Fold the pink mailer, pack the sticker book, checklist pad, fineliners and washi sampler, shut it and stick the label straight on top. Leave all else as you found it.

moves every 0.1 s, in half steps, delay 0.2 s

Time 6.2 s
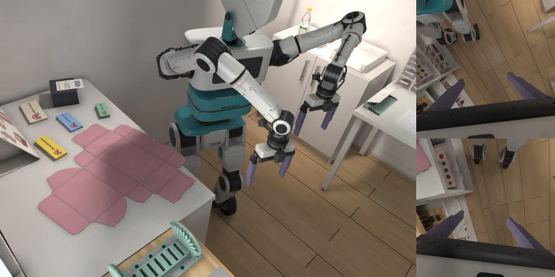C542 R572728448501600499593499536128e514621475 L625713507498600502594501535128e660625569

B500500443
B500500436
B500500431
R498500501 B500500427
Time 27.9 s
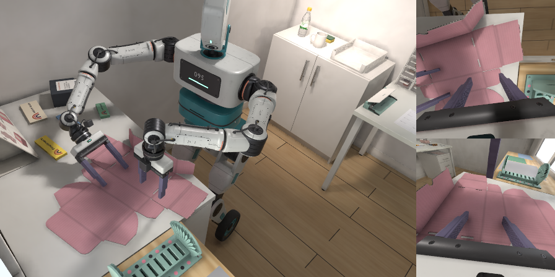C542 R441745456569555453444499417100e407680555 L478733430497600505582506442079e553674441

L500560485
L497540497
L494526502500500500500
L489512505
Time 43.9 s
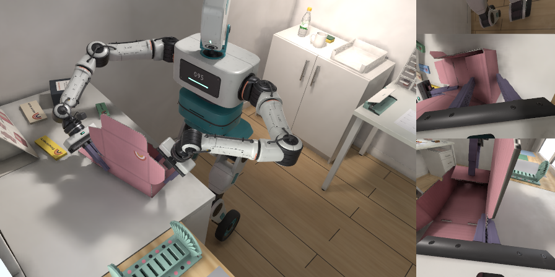C542 R433742463568559456446500416003e405677560 L481735456466591525576542451064e578677439

L510532491481500470500
L512526490481500470479
R502502499 L507520494482502472500e434478508
R502500499498502499500 L505516496482502472496e435474512
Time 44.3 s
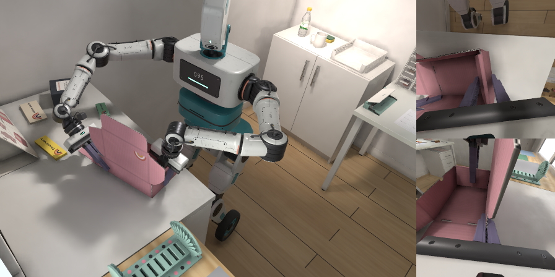C542 R433742463568558456446500416003e405677560 L483742454487599511583517446031e565673439

R500500500497502497500 L505506496487500483500e461482509
R500498500497500497500 L505502496496500493473
L510498493
L509498495501500502500
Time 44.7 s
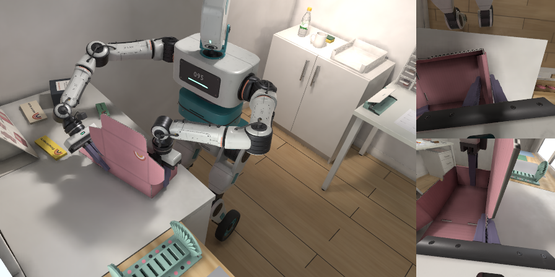C542 R433742463568558455445500416003e405677561 L484744454501600502584500445017e557670441

hold
hold
L499500498
hold
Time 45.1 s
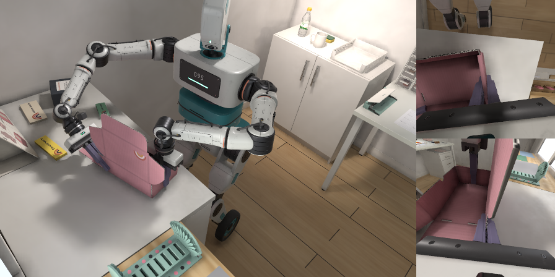C542 R433742463568558455445500416003e405677561 L485743453501600502584500445008e558669441

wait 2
L500502500501500502505
L500506500
L501514502
L501520502
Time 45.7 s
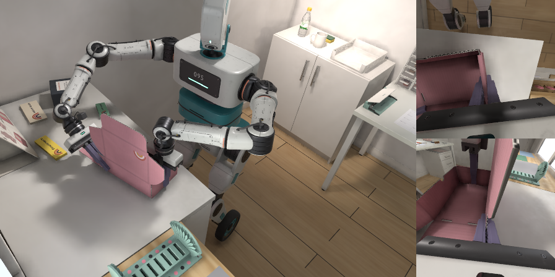C542 R433742463568558455445500416003e405677561 L485744453501600502584501445008e558670441

L501528502
L501534502
L501530502
hold
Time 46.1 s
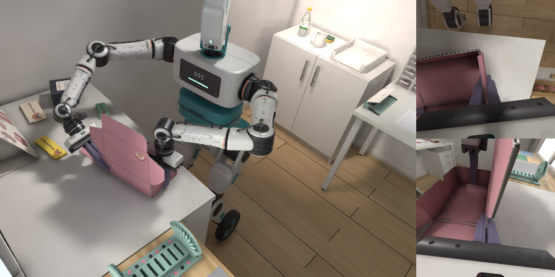C542 R433742463568558455445500416003e405677561 L485746453500600502584501445009e558671440

hold
L502510501501500498514
L502498501
L501472502
L501448502502500499497
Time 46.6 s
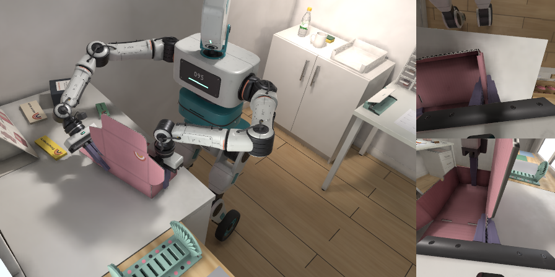C542 R433742463568558455445500416003e405677561 L485746453500600502584501445009e558671440

L496454501
L500482500501500502484
L502508499
R500500500500500500500 L500500500
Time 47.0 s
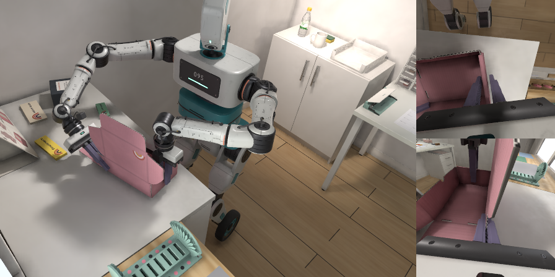C542 R433742463569557455445500416003e405677561 L485739453501600502584501445023e559668441

hold
hold
hold
hold
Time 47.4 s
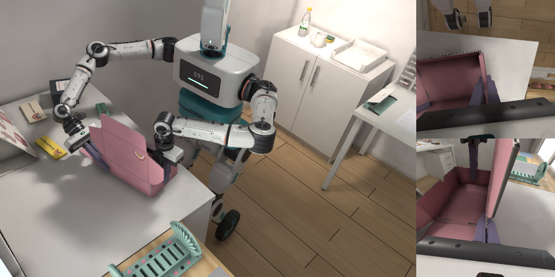C542 R433742463569557455445500416003e405677561 L485739453501600502584500445009e558668441

L498510501502500499497
L498518501502500499504
L500524500
L500532500
L502538501502500499500
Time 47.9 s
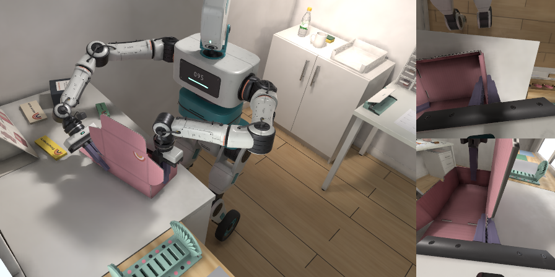C542 R433742463568558455445500417003e405677561 L485740453501600502584501445009e558669441

L502542501
L502544501
L502544501
L502536501
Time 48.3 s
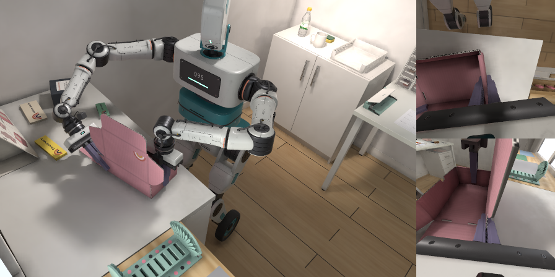C542 R433742463568558455445500416003e405677561 L485743453500600502583501445009e558671440

hold
hold
R495496497498500499540 L502510501501500498490
R486492502498500499540 L502504501
R461488523500500500540 L502502501
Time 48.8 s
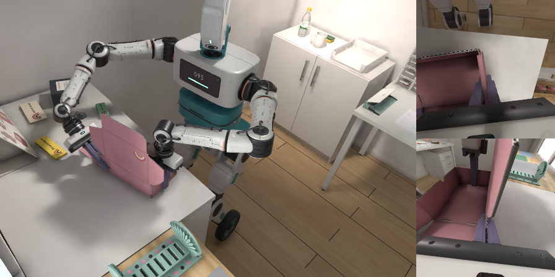C542 R433742464568558455445500416003e405677561 L485746453500600503584502445009e558673440

R442488552500500500540
R461494569500500500531
R492498575
R519504567e486482570
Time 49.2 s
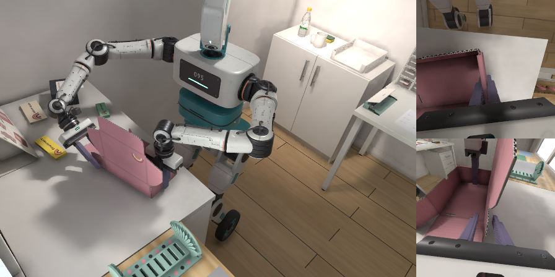C542 R425740471568558455445500417043e402676569 L485746453500600503584501445009e558672440

R537506552500500500500
R555506532
R562506514
R559506490
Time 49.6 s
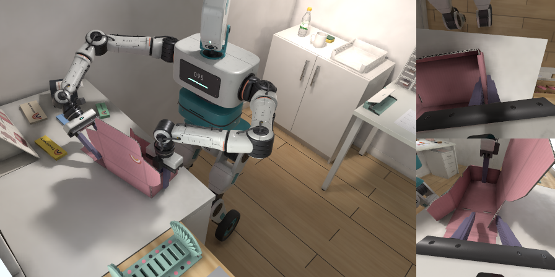C542 R430740483567558454444499417061e400673582 L485746453500600503583501444009e558673440

R553506468
R537506446
R521506434
R508504454e509502452
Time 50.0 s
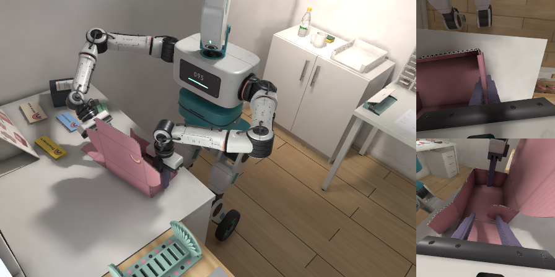C542 R442741480568558455445499417061e400673577 L485746453500600503583501444009e558673440

R499496488500500500460
R478478531499500502460 L500502500500500500500
R460458559499494504460
R461454561496476516500
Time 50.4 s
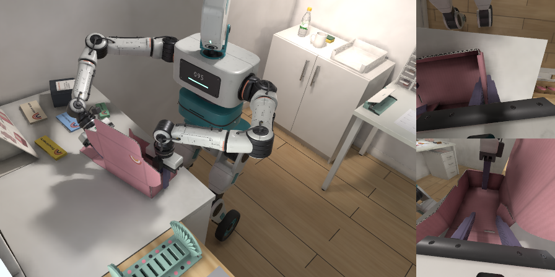C542 R443741473568558456445500416060e401672574 L485746453500600503584501445009e558672440

R472458549494456531460
R480458539494446539469e512452478
R481458536492444540500e517444472
R489460541492444540500e515450481
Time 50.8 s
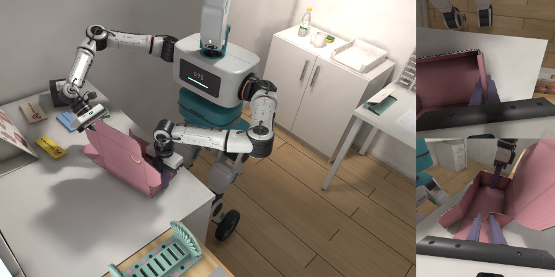C542 R435732485566567467465489407021e402664577 L485746453500600503584501445009e558672440

R499464542492444540500e516452491
R520476540494444539500e519450493
R536488538494446539500
R547496535492446540500
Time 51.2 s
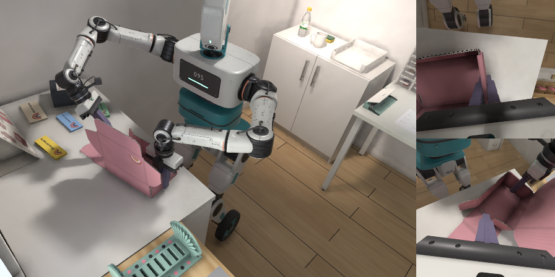C542 R434724494553584487510479403000e405653575 L485746453500600502584501445009e558673440

R549498534492446540500
R550500536492446538500
R548500536494446537500e528452490
R549498534494446537500e536446486
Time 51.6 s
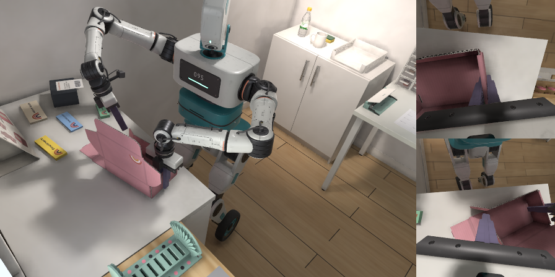C542 R443723502528596499554483417000e410644574 L485746453500600503584501445009e558672440

R546506531491450536500
R526544520482470526500
R506584507472492512500
R496598501470502498500e471532523
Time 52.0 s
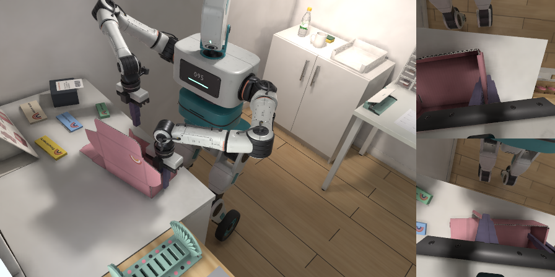C542 R453724509501600497583498445000e416635572 L485746453500600503584501445009e558672440

R490588501474502489500e454558538
R463552500481500485500e441590571
R431520497487500485500e449592591
R419506479492500488500e471560566
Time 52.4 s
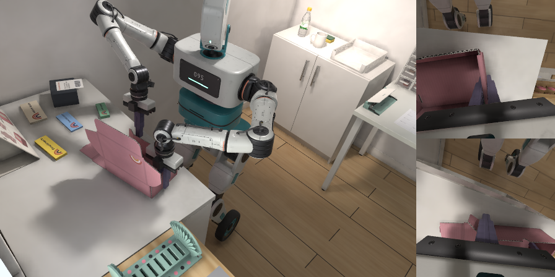C542 R451743509503597478583485447000e406648580 L485746453500600502584501445009e558672440

R426504458495500491500e489530520
R448504440
R470502431504500499500
R500500432512498499500
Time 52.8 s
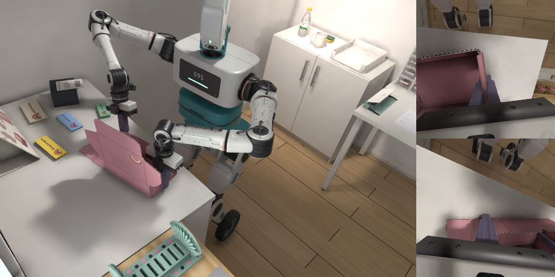C542 R435745503512595472581475448000e403657586 L485746453500600502584501446009e558673440

R524500439520496497500
R552500454527496501500
R572500474531498508500
R582500489526498511500e557472401
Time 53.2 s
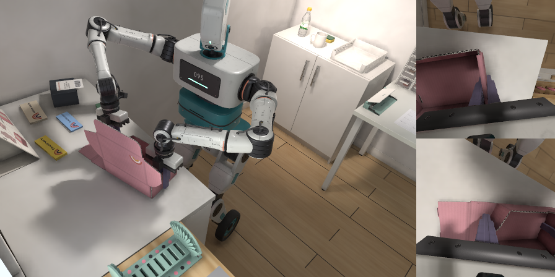C542 R437745489514598484582479447000e407656564 L485746453500600502584501446009e558673440

R579500499518498512500
R548500501
R519502501
hold
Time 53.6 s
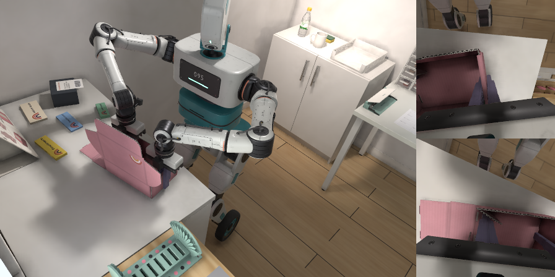C542 R453745487506600502584496446000e418651548 L485746453500600503583501445009e558672440

R500500500500500500500
hold
hold
R453496503
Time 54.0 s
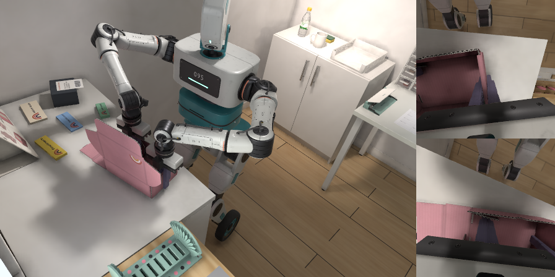C542 R454745487506600502584496446000e418651548 L485746453500600503583501445009e558672440

R407488508499500498500
R392480522493502490500
R397474533486502479500e443520607
R399476541477500469500e443536630
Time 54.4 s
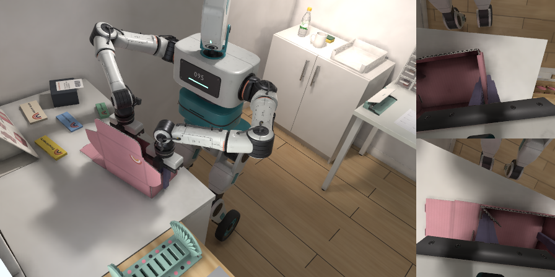C542 R442743489508600501584494446000e411654558 L485746453500600503583501445009e558672440

R398482545470500461500e452556638
R399490547467502455500e467566626 L500502500505500505500
R406492543467502457500 L500502500507500510500
R433496529477502471500 L500502500507500510500
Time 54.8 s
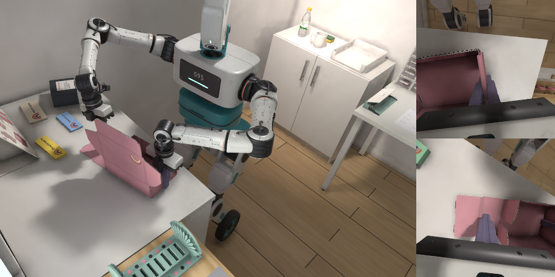C542 R420739498533593482578463449000e401664586 L485746453500600503584502445009e559673440

R463498517487500485500 L500502500505500505500
R479498508493500491500e496530509 L500502500503500503500
R481498505493500491500e495546505 L500502500503500503500
R479500508493500491500e498558507 L500502500503500503500e504504499
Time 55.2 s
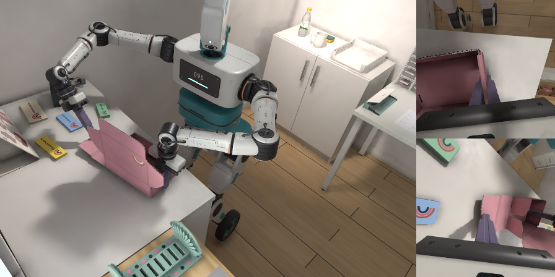C542 R407737503550580468567441456000e399673594 L485746453494600507583509445009e563674439

R479500508493500491500e502568506 L500502500503500503500e508500500
R479500508493500491500e504574501 L500502500503500503500
R477498508493500491500e506574492 L500502500503500503500
R477496508493500491500e510574485 L500502500503500503500
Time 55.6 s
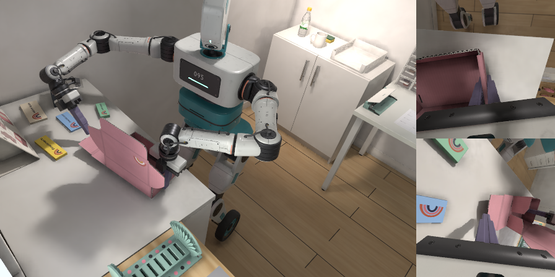C542 R403737505555575464563434459000e400687595 L485746453491599508583512445009e565674439

R488510503493502491500e513568488 L500502500505500505500
R507532494e511548495 L500502500507500510500
R531536479 L499502498507500510500
R554528464
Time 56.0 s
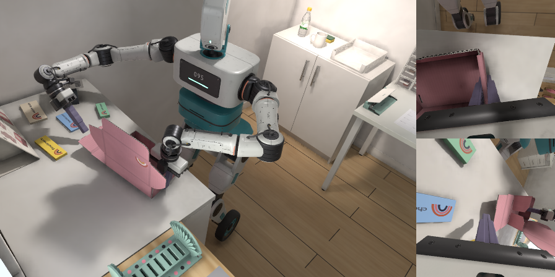C542 R400739506560570460558428462000e402701594 L485746453488599511582516446009e569675439

R567516456
R572506453
R572492453
R567484458
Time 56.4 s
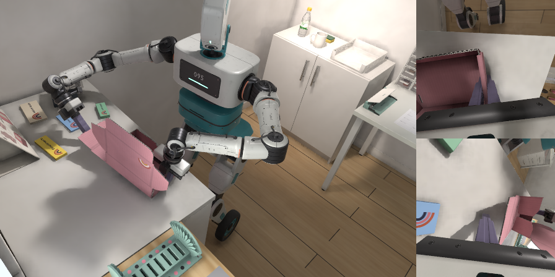C542 R412744499559570460559429462000e403705592 L485746453484598513582520446009e570676439

R553478466 L500502500499500496500
R537474475 L500502500492500488500
R524472483500500500540 L500502500488500480500
R519472486500500500540 L500502500488500479500
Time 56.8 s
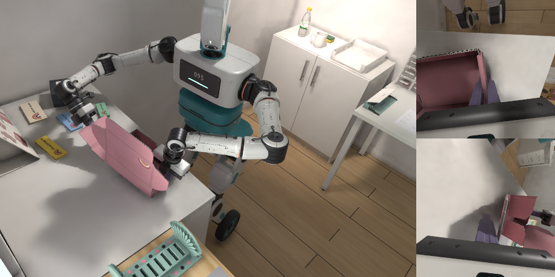C542 R425741491559570460559429462000e403705588 L485746453486598512582519446009e568675439

R517466487500498500540 L500504500488500479500
R517460487500500500540 L500504500486500479500
R521460486499500498540 L504504499489500482500
R524464483499500498535 L504502499493500490500
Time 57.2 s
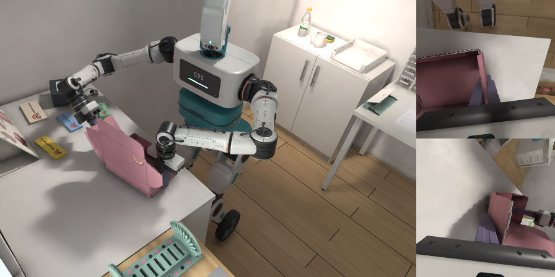C542 R429734488559571461559429462018e403703584 L485746453499600504584503445009e558672440

R528474480 L504506499
R531482479
R531494479
R531502479
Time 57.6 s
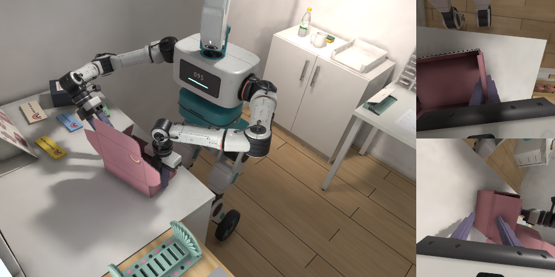C542 R434727484559570461559429461063e403702580 L485746453502600501584499445009e557672441

R532506481501500502500
R530510481504500507500
R523518485508498514500
R512524492512498520500
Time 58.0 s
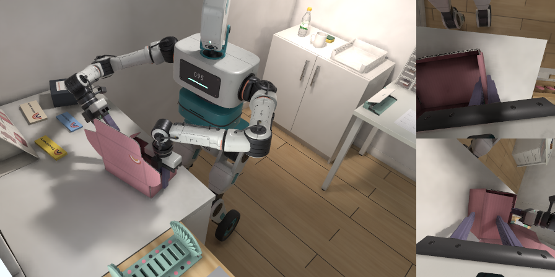C542 R441727480558571461560430461064e404702576 L485746453502600501584499445009e557672441

R509528495514500521500
R508530498517500522500
R506532498517500522500
R504536499517500524500
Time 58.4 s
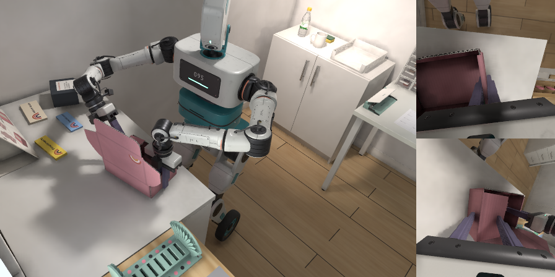C542 R442731478547582468569443455065e404698569 L485746453502600501584499445009e557672441

R500540500518500526486
R495542504520500528500
R491542507521500529471
R486534508519500530500
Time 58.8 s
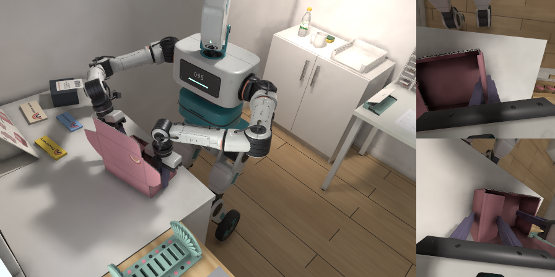C542 R443737478530593480578463450064e407695560 L485746453502600501584499445009e556672441

R488524508519500530476 L504504499496500493500
R498520501518500528500 L502504499499500496500
R499516498514500521495 L502504499500500500500
R498510501507500510500 L502504499502500501500
